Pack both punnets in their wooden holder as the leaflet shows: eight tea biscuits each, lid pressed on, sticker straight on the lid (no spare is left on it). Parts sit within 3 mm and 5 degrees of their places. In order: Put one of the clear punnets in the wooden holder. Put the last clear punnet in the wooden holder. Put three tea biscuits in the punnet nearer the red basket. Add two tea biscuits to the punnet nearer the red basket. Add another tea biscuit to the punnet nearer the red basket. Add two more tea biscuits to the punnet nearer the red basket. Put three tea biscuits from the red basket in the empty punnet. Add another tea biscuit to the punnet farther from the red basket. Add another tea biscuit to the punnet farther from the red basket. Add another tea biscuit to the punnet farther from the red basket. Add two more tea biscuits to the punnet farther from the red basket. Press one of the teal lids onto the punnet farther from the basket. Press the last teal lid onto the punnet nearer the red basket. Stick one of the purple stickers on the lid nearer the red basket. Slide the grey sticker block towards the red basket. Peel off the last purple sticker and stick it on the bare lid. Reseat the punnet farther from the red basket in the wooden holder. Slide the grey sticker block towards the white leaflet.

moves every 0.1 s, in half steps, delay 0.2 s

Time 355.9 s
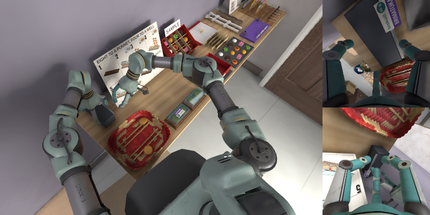C558 R457690375458582461440443444029t500477647i519511647m481511647e548633376 L426698366501600500564500577122t500569647i560466647m440465647e434631295

L505538497
L505534497t500499500
L505528497t500499500
L505520497
hold
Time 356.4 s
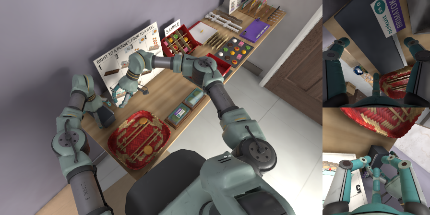C558 R457690375458582461440443444029t500477647i519511647m481511647e548633376 L427705367500600500564500577134t500576646i564463647m435463647e438635297

hold
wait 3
L502500492
R502500494 L501500490
L502500488
hold
